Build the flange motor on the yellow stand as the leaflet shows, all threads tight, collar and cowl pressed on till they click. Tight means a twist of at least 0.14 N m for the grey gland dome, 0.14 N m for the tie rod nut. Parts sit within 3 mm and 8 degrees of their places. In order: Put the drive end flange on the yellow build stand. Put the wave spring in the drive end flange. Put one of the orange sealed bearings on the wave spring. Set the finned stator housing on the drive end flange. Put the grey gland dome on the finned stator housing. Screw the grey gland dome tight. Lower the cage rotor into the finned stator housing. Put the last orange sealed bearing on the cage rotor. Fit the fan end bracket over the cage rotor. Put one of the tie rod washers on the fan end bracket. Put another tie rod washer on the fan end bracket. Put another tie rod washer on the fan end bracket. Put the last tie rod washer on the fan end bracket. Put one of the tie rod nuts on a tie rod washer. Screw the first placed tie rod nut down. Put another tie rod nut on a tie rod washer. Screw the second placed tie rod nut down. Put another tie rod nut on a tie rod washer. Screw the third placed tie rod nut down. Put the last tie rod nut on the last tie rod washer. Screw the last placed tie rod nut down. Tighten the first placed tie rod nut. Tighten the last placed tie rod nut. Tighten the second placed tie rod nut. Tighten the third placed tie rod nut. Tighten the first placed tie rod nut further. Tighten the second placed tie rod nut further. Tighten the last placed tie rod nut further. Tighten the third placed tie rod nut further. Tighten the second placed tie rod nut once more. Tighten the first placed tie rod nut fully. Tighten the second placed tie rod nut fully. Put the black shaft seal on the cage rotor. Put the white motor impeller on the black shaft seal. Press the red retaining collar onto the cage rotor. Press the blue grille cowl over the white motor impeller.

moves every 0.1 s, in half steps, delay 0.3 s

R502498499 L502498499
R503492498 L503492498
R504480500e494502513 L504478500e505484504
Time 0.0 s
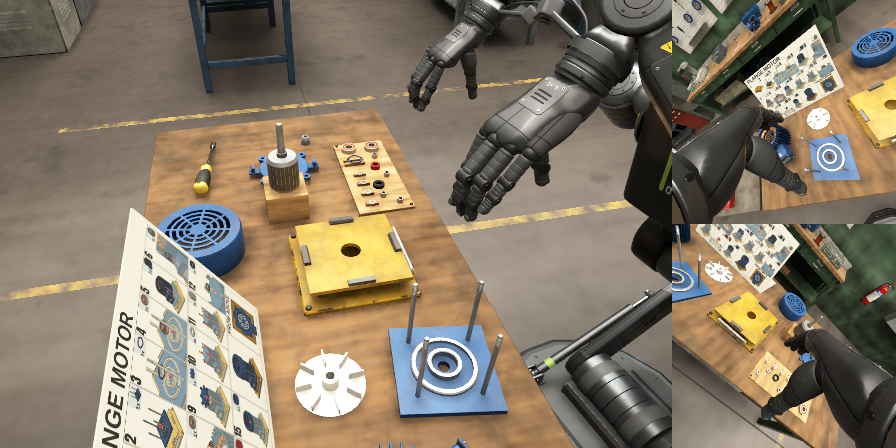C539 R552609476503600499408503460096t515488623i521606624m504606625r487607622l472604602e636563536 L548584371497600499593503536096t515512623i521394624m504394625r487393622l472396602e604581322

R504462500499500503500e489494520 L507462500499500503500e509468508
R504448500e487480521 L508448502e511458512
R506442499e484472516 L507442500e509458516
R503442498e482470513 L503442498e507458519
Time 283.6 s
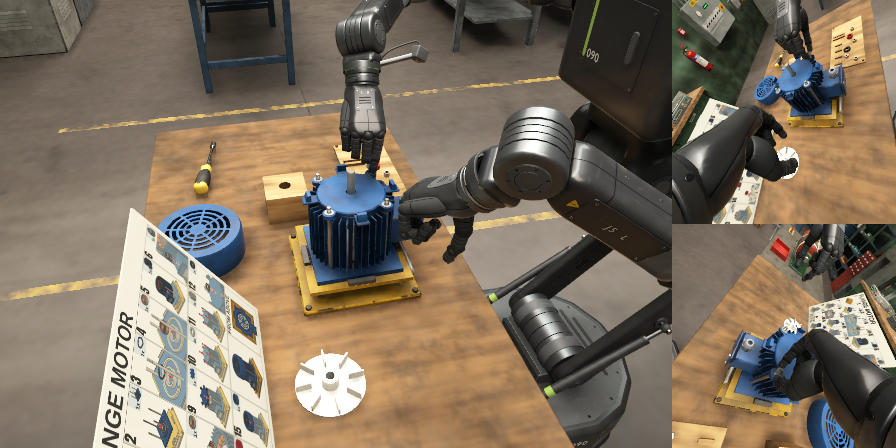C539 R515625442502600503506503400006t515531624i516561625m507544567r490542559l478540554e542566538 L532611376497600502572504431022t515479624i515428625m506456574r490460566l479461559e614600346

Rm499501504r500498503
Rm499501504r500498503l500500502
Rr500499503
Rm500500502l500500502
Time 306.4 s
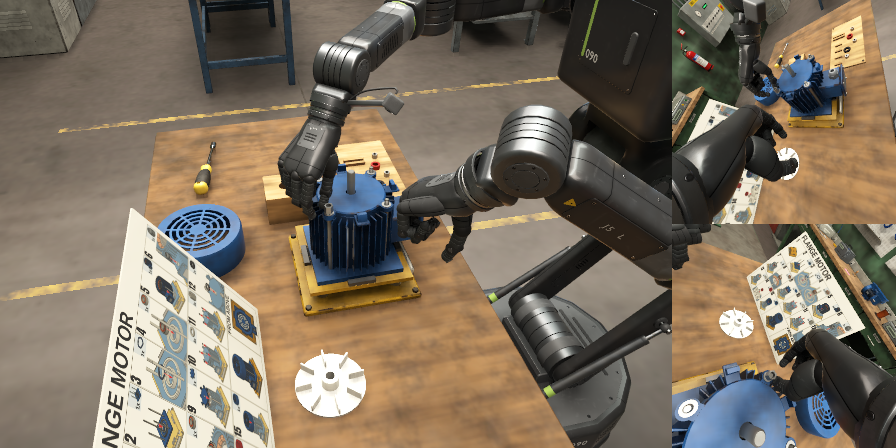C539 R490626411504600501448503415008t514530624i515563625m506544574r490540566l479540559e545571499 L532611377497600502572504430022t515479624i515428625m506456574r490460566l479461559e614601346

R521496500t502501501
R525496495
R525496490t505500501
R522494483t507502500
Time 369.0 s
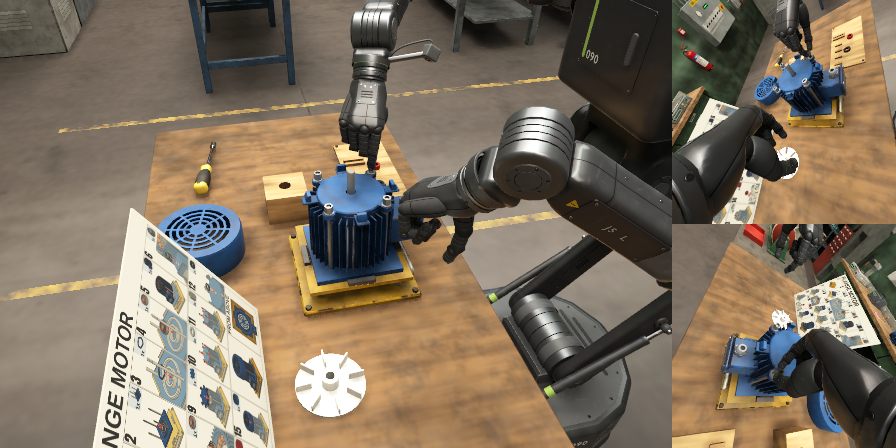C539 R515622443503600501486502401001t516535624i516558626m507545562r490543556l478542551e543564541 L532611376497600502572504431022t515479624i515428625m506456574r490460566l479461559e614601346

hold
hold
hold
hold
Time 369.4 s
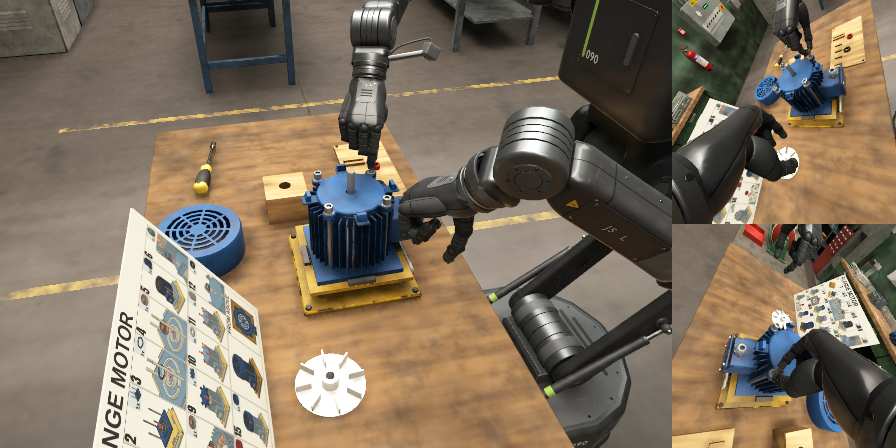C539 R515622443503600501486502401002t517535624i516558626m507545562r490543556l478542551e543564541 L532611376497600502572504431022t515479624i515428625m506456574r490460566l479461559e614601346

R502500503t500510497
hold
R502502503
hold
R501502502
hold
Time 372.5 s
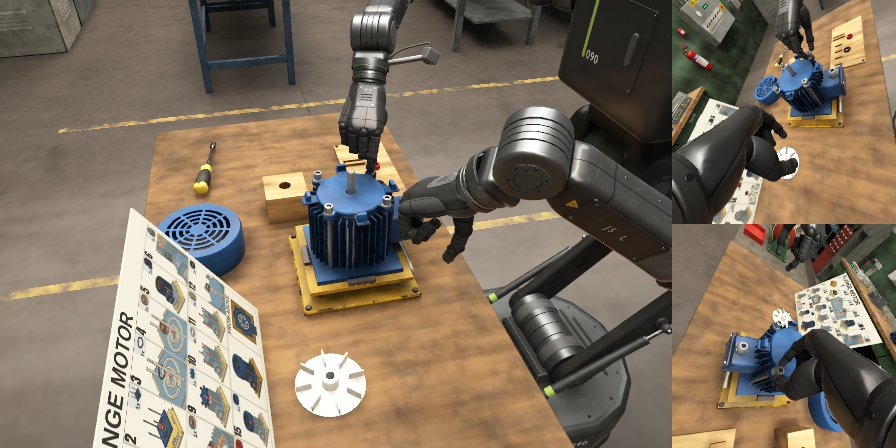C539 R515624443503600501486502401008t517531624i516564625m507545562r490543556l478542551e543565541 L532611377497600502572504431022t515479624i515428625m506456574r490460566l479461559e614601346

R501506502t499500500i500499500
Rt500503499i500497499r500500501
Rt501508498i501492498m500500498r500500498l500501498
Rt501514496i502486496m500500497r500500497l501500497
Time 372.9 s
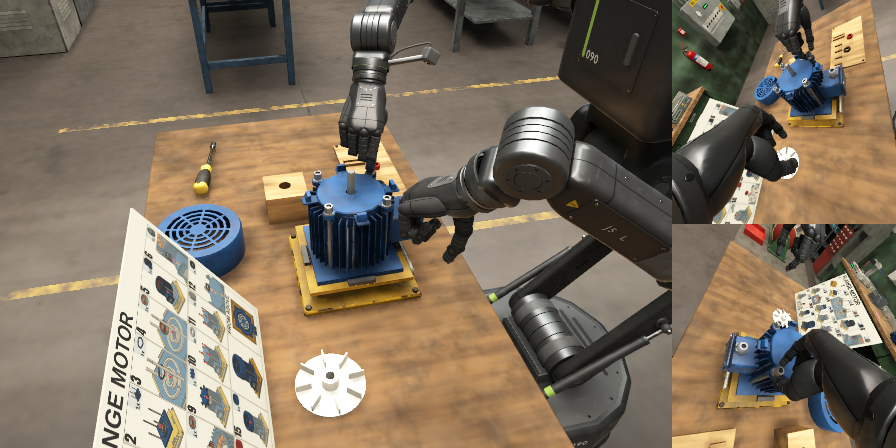C539 R515624443503600502486502401007t515531624i515564625m506543572r490540565l479539558e543565541 L532611376497600502572504431022t515479624i515428625m506456574r490460566l479461559e614601346

Rr500500497l501501497
R505498501t500506498i501494498m500500497r500500497l501501498
R514498501t500504499i500496499m500500497r500500497l500500498
R523498500t500501500i500499500m500500497r500500497l500500498
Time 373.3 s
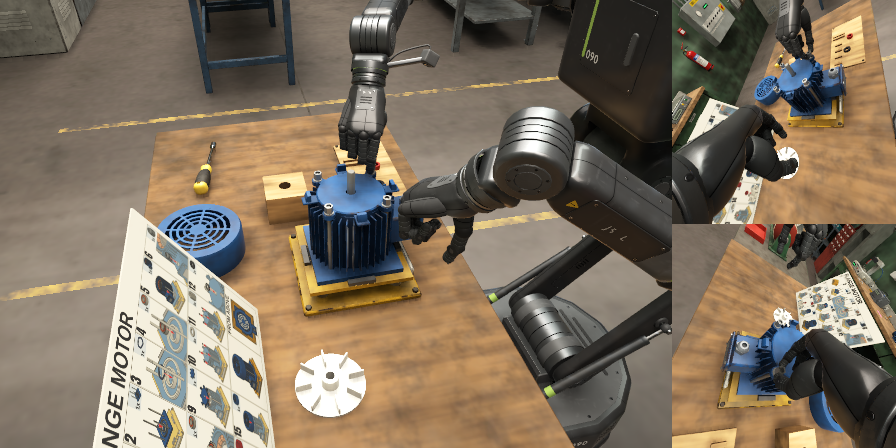C539 R515625443503600502486503401001t516536623i516560624m506544572r490540564l479539557e543566540 L532611376497600502572504431022t515479624i515428625m506456574r490460566l479461559e614601346

R522498515t502500500i500499500m500500497r500500497l500500498
R511496528r499501499l500501499
R494496522t500494501i499505501m500500506r500500506l500499505
R483498507i499504501
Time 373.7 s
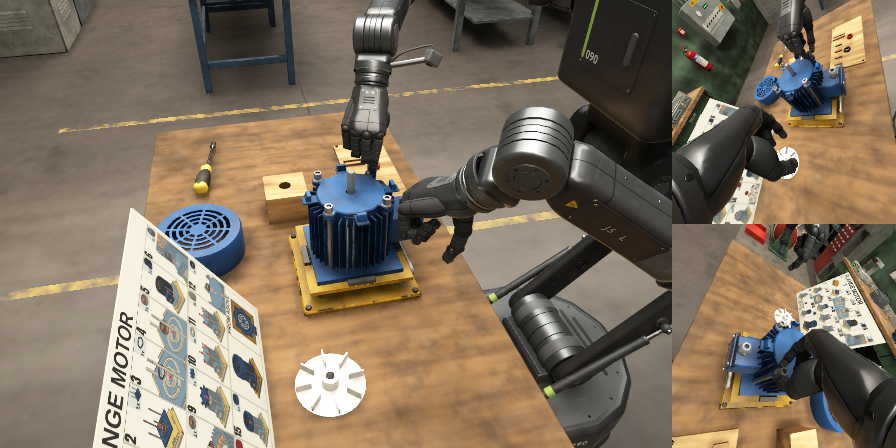C539 R517625443503600502486503401000t515537623i516559624m506544568r490540560l479540554e543565542 L532611376497600502572504431022t515479624i515428625m506456574r490460566l479461559e614601346

R501498502t499495501i498504501l500499504
R504498502i498506502m500500502l500500502
Ri498505501m500500501
Rm500500501
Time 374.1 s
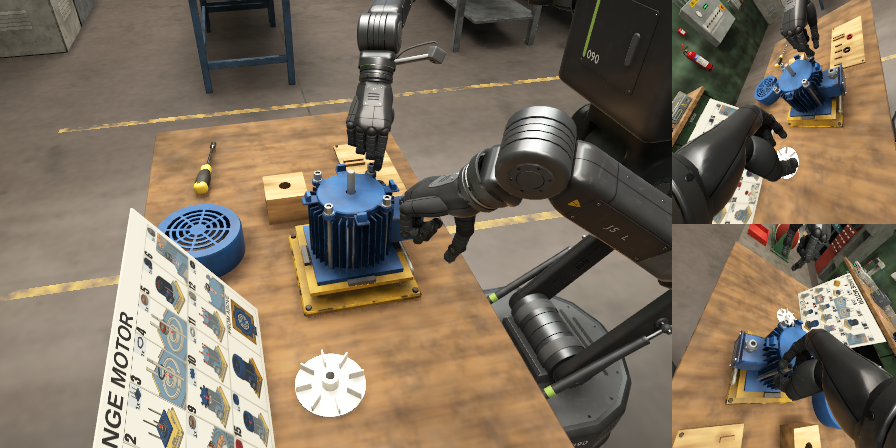C539 R518625445504600502486503401005t515532624i517560624m506543573r490540565l479539558e543566544 L532611376497600502572504431022t515479624i515428625m506456574r490460566l479461559e614601346

Ri499503500
R499498498
R497496488
R497496483
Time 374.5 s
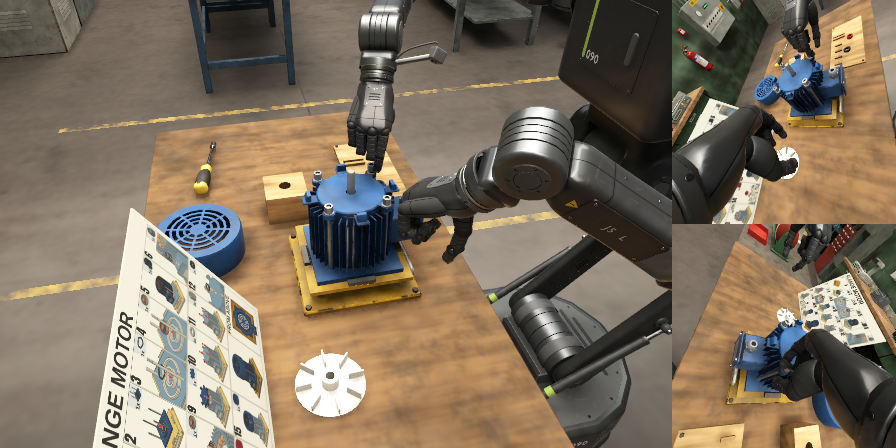C539 R519625445503600502486503401008t515530624i515563625m506544574r490540566l479539560e543566544 L532611377497600502572504431022t515479624i515428625m506456574r490460566l479461559e614601346

R505496504i499500500
R505498525i500498500
R496498521
R487498505
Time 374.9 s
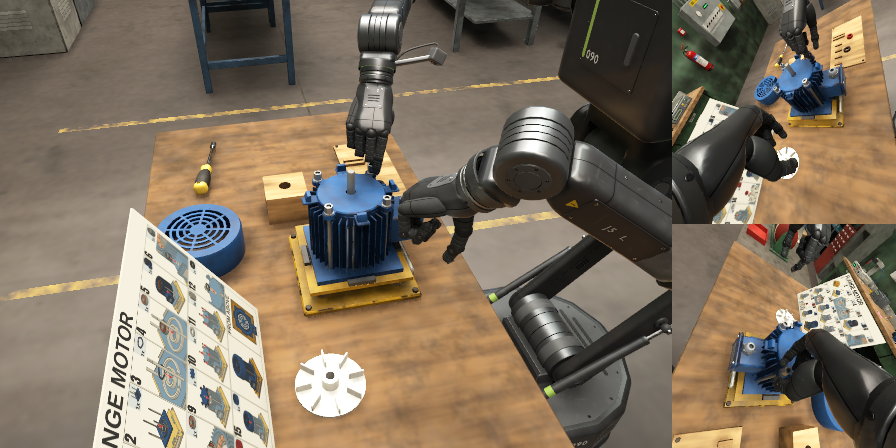C539 R518625443503600502486503401009t515530624i515565626m506544574r490540566l479539560e543566542 L532611376497600502572504431022t515479624i515428625m506456574r490460566l479461559e614601346

R479498503i500496499
R474500508
R471500514i499497499 L499498503
R473500509i499494498
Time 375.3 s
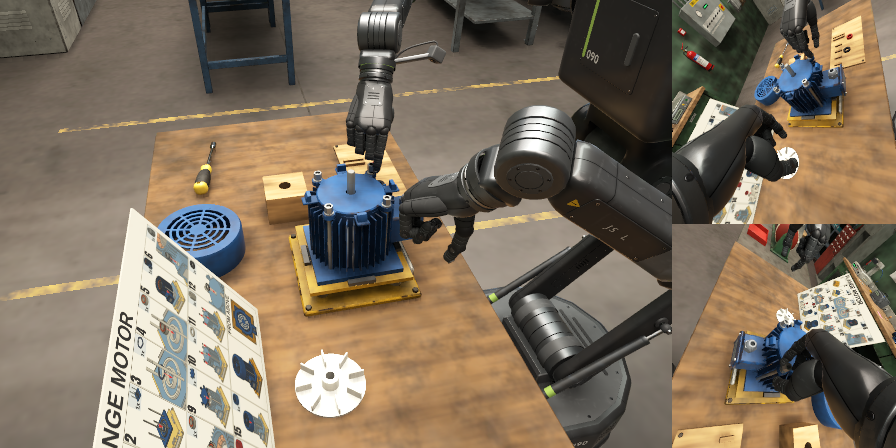C539 R518625445504600502486503401009t515530624i516565626m506544574r490540566l479539560e543566544 L532611376497600502572504431022t515479624i515428625m506456574r490460566l479461559e614601346

R479498475i500490498e491494461
R491494448i501492498
R506494458i500498500
R519498489i500502500
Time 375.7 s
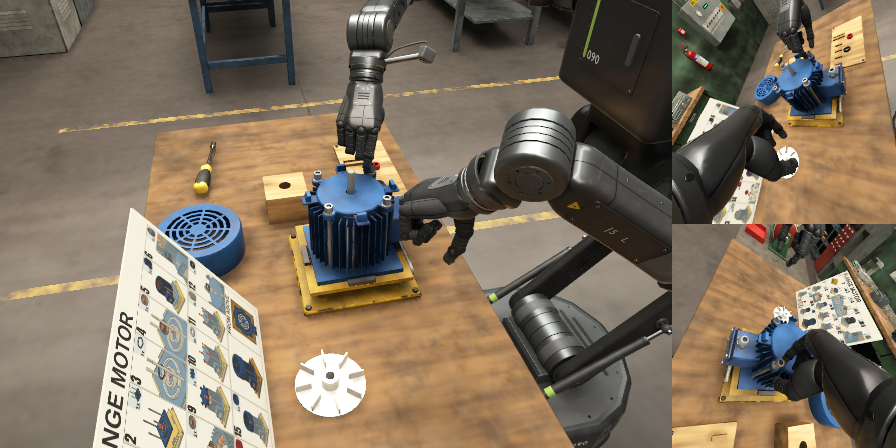C539 R512625446503600502486503401009t515530624i515565625m506544574r490540566l479539560e543567541 L531611376497600502572504431022t515479624i515428625m506456574r490460566l479461559e614601346

R524498505i499503501
R524500502t505502500
R526500492t508503500
R526500497t509505500
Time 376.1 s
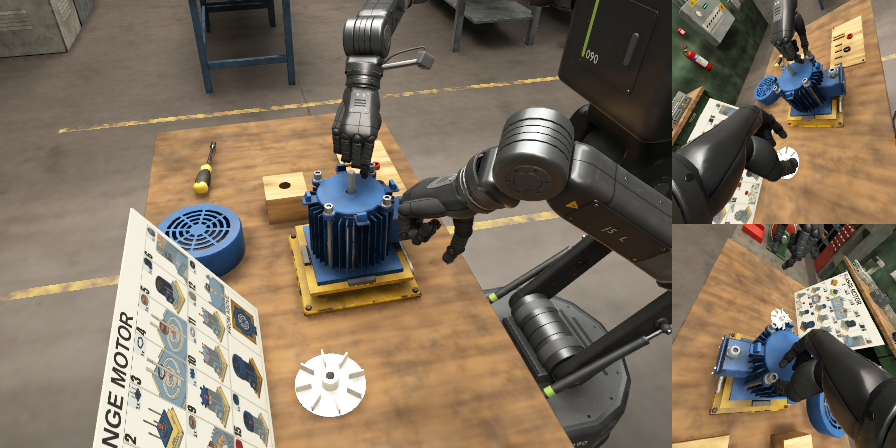C539 R513624439503600503486503401009t510528624i516562625m506544574r490540566l479539560e542566537 L532611376497600503572504431022t515479624i515428625m506456574r490460566l479461559e614601346

R527498526t510508500
R517496550t506510499
R501498541t500503500
R487498514t497499500
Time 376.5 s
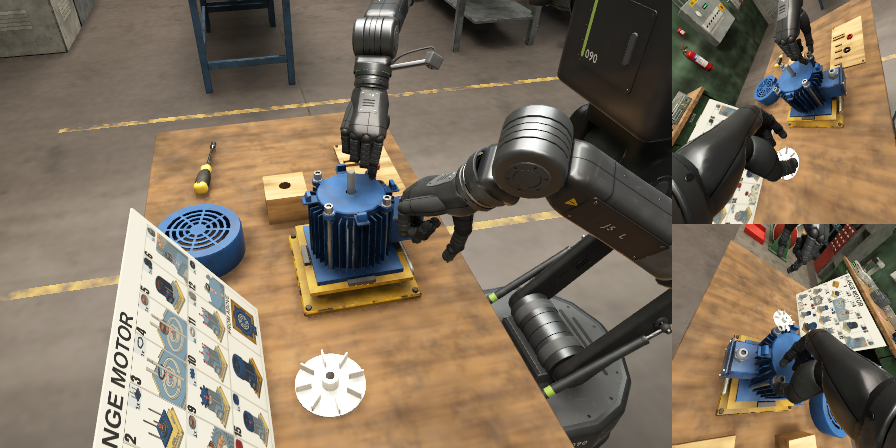C539 R516625439503600502486503401014t513524625i515563625m506544574r490540566l479539560e542565537 L532611377497600502572504431022t515479624i515428625m506456574r490460566l479461559e614601346

R479500503
R473498506
R472500516t499499500
R477500513i500495499
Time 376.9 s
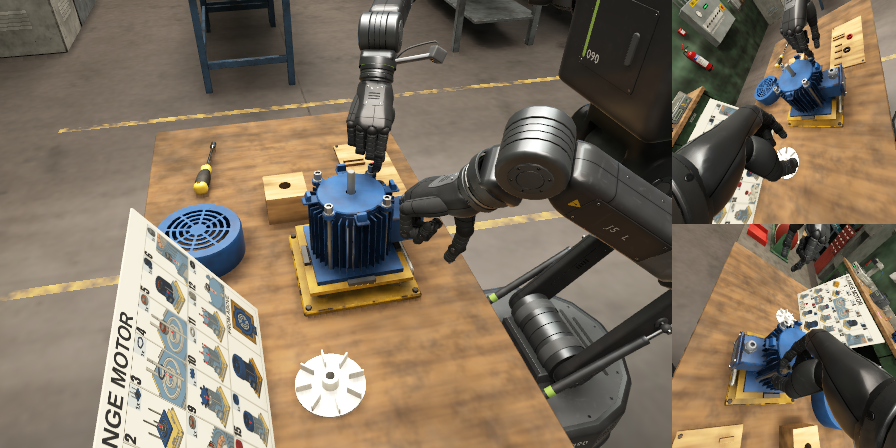C539 R518624445503600502486502401006t517532625i515564626m506544574r490540566l479539560e543566544 L532611376497600502572504431022t515479624i515428625m506456574r490460566l479461559e614601346

R483498482i501493499e493494467
R492496454i501494499
R505496465i500499500
R517502490
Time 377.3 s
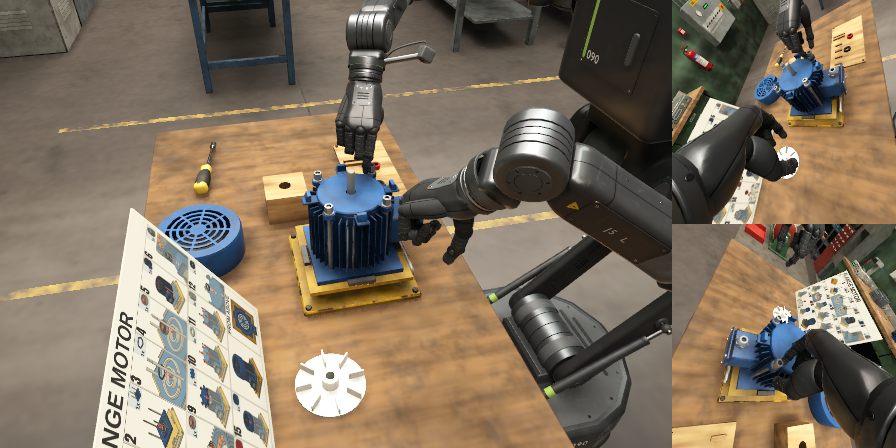C539 R513625446503600502486503401010t515531625i515567626m506544574r490540566l479539560e543567543 L532611376497600502572504431022t515479624i515428625m506456574r490460566l479461559e614601346

R520500502i500502500
R523502500
R524500493t505504499
R524498498t506505499
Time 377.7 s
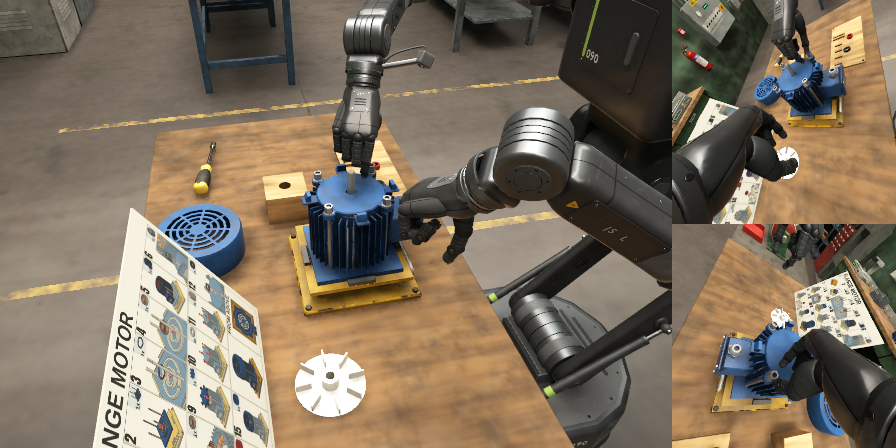C539 R513625440503600503486503401010t511528625i515562626m506544574r490540566l479539560e542566538 L532611376497600502572504431022t515479624i515428625m506456574r490460566l479461559e614601346

R521494529t506507499
R513494555t504507499
R499496542t500502500
R486498512t498499500
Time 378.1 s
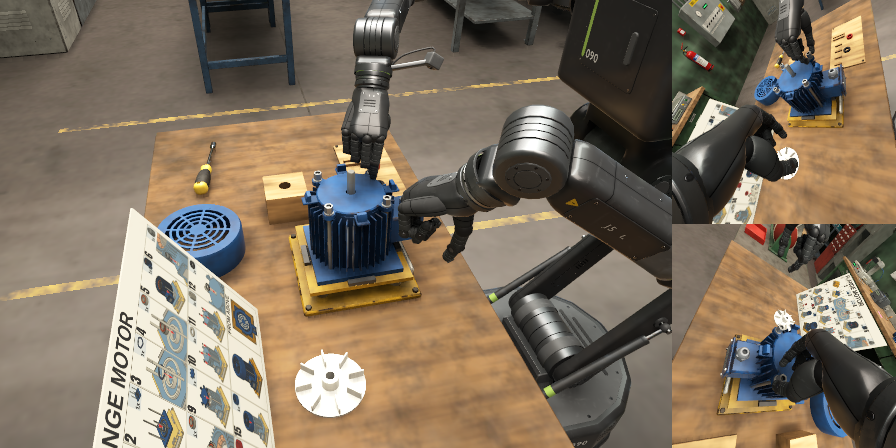C539 R517625440503600502486503401012t514526625i516563625m506544574r490540566l479539560e542565538 L532611377497600502572504431022t515479624i515428625m506456574r490460566l479461559e614601346

R478500501i499496499
R473500506t498498500
R472500516i499495499
R475500512i499492498
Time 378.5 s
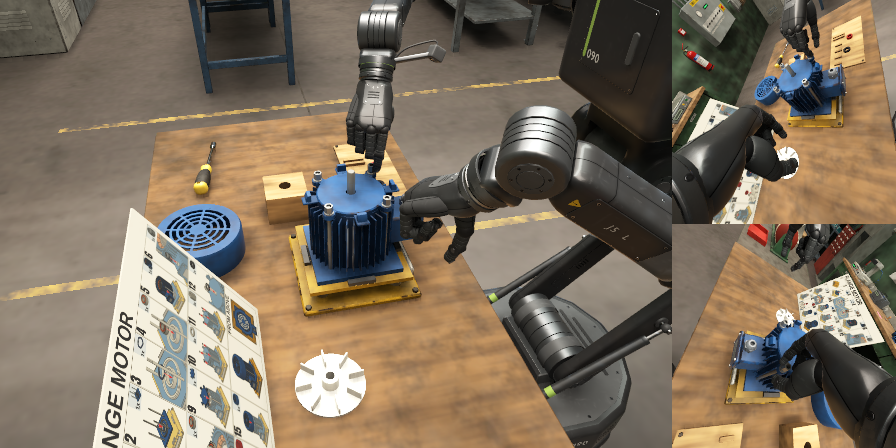C539 R518624446503600502486502401008t517532624i516567626m506544574r490540566l479539560e543566544 L532611376497600502572504431022t515479624i515428625m506456574r490460566l479461559e614601346

R483500478i500491498e493496467
R495498447i500493499
R509496460i500500501
R519496489i500502501
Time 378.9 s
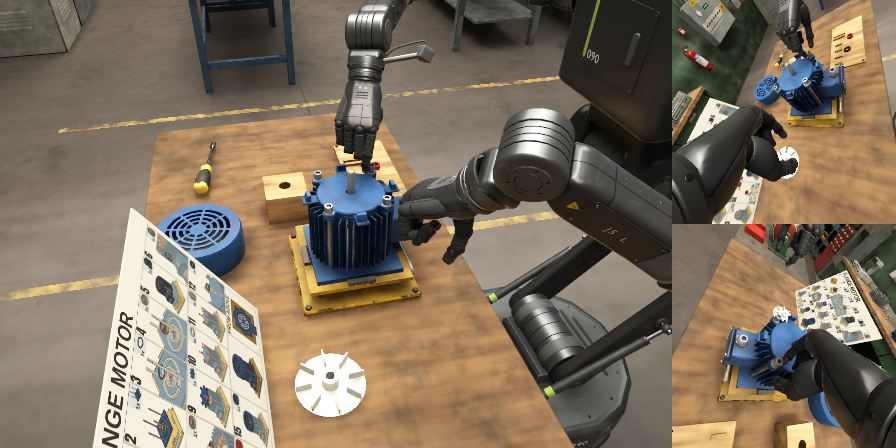C539 R512625447503600502486503401009t515530624i515566626m506544574r490540566l479539560e543567544 L532611376497600502572504431022t515479624i515428625m506456574r490460566l479461559e614601346

R524498505i500503500
R524498502t505502500
R522498494t507503500
R521498497t507505500
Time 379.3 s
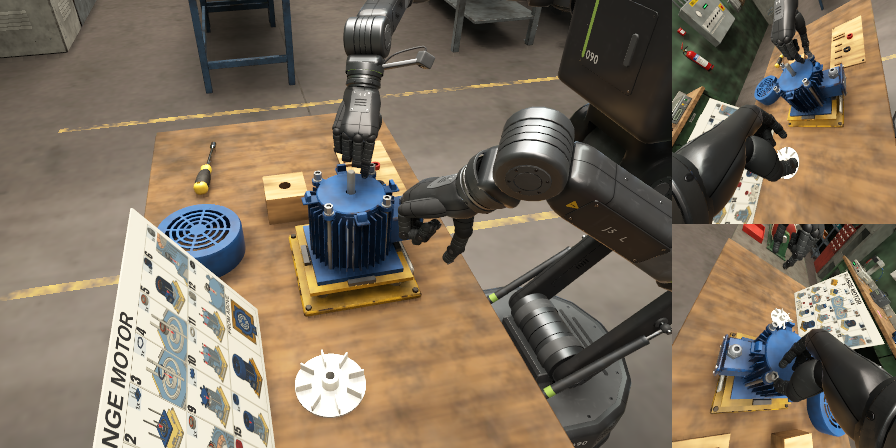C539 R513625440503600503486503401010t510528624i516562626m506544574r490540566l479539560e542566538 L532611376497600503572504431022t515479624i515428625m506456574r490460566l479461559e614601346

R519496526t506507499
R511496551t503507499
R498496540t499501500
R487500514t497499500e501496502
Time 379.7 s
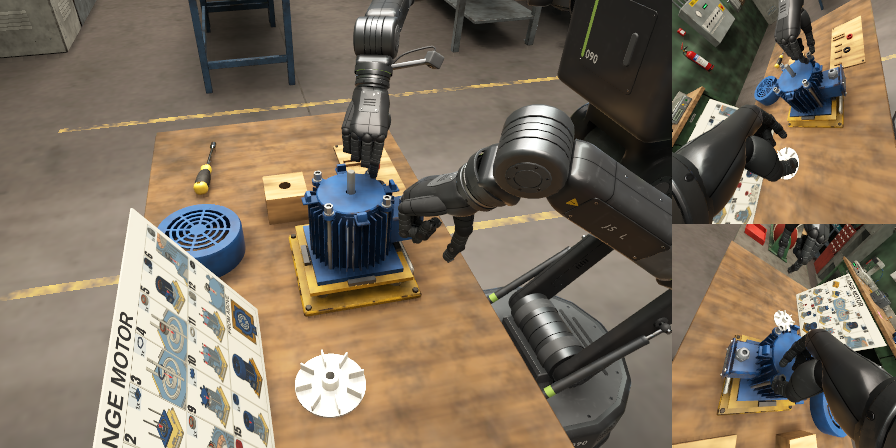C539 R517625440503600502486503401009t517529625i516563625m506544574r490540566l479539560e542565540 L532611376497600502572504431022t515479624i515428625m506456574r490460566l479461559e614601346

R480502505t497498500e498500492
R474502508501500502500i499497500e499506498
R472502516i498496499e501510506
R474500511i499493499e499500494
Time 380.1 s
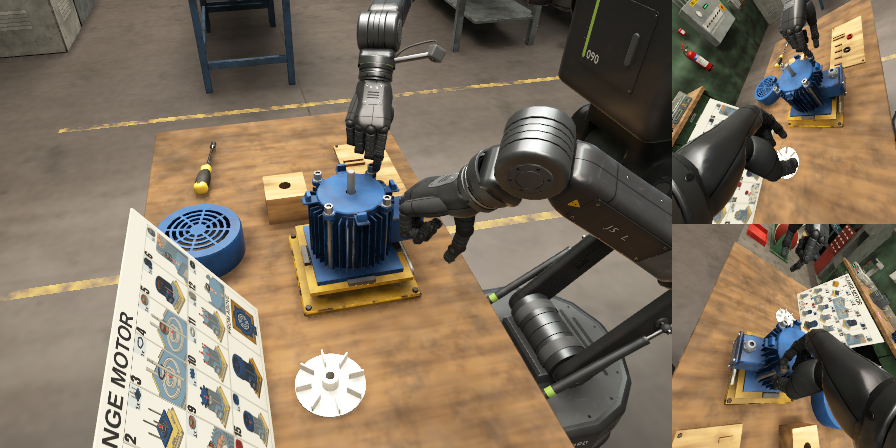C539 R518624445503600502486502401008t517532624i516566626m506544574r490540566l479539560e543565544 L532611376497600502572504431022t515479624i515428625m506456574r490460566l479461559e614601346

R482500476i500491498
R491500445i500494499
R498498453i500499500
Ri500502500
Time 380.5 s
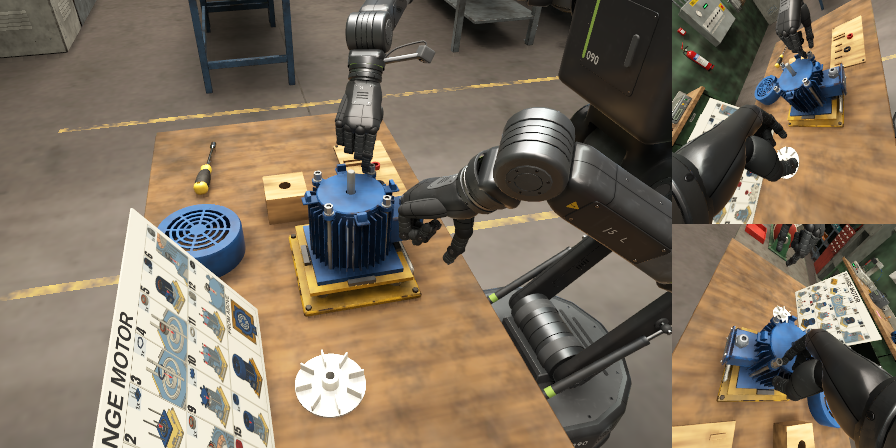C539 R512625446503600502486503401008t515531624i515564626m506544574r490540566l479539560e543566541 L531611377497600502572504431022t515479624i515428625m506456574r490460566l479461559e614601346

Rt501500500
Ri500502500
R505498504
R513500506t502501500
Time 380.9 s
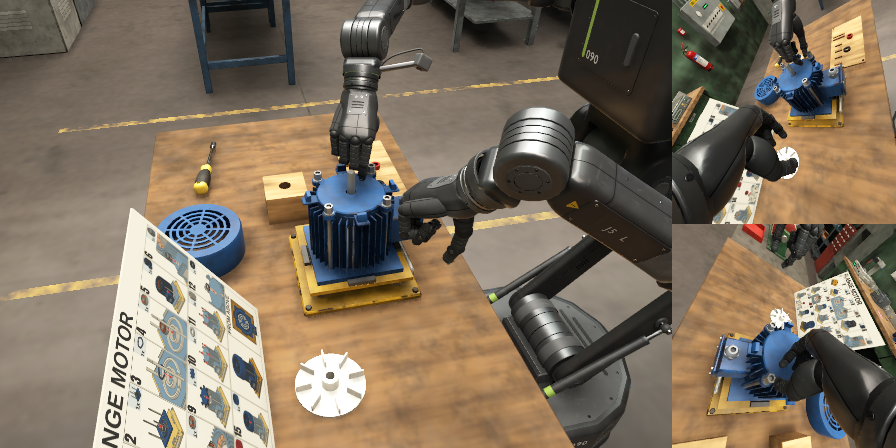C539 R511625438503600503486503401008t514530624i515561625m506544574r490540566l479539560e542567535 L532611376497600503572504431022t515479624i515428625m506456574r490460566l479461559e614601346

R519500510
R525498507
R526498501t506499501
R527498494t508499501
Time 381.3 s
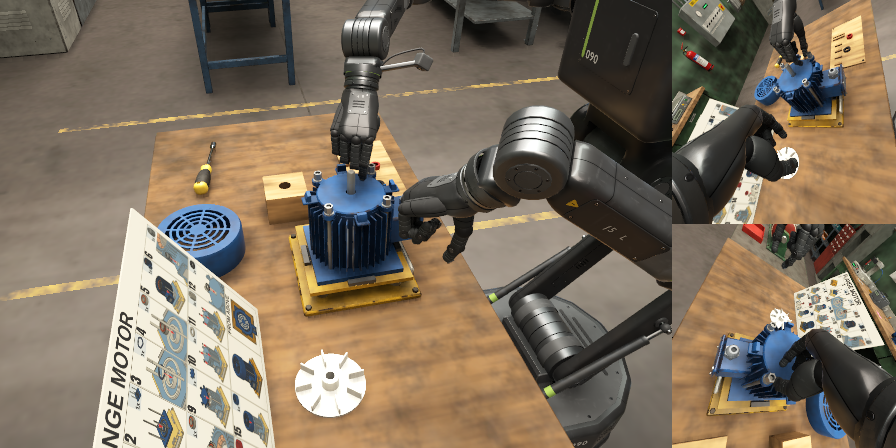C539 R512625439503600502486503401007t512531624i516563625m506544574r490540566l479539560e542566537 L532611376497600502572504431022t515479624i515428625m506456574r490460566l479461559e614601346

R527498498t511501501
R527496526t512505500
R516496548t508508499e510492545
R497498539t500503499
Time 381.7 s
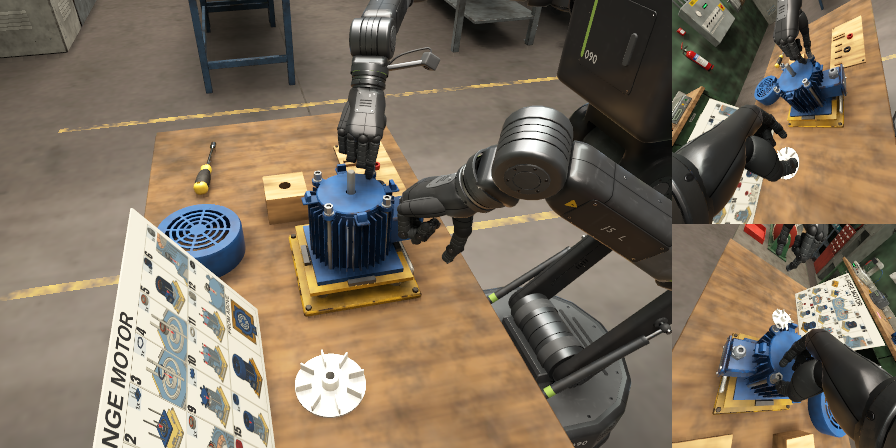C539 R515625440503600502486503401014t510524625i516563625m506544574r490540566l479539560e542566538 L532611377497600502572504431022t515479624i515428625m506456574r490460566l479461559e614601346

R483498514t496500499
R476500507t495499500
R474498511i499498500
R473498518i499496499
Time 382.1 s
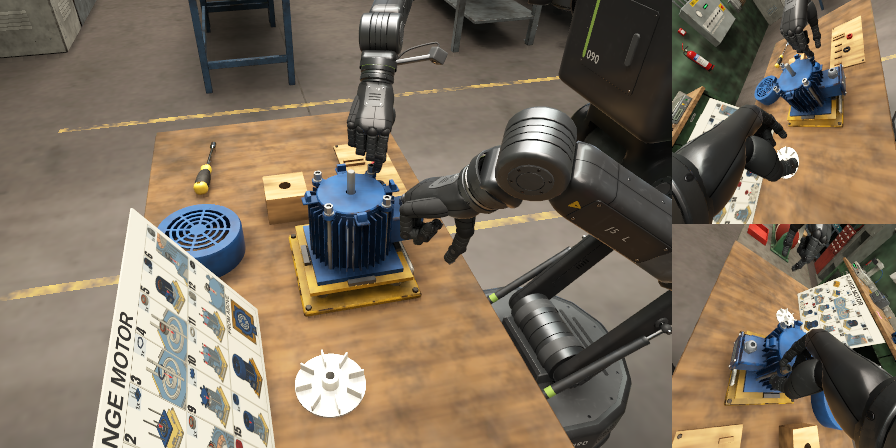C539 R518625445503600502486502401008t520531625i516564625m506544574r490540566l479539560e543564544 L532611376497600502572504431022t515479624i515428625m506456574r490460566l479461559e614601346

R477498513i499493499
R484500479i500491499
R494500450i500495499
R508500461i500500499
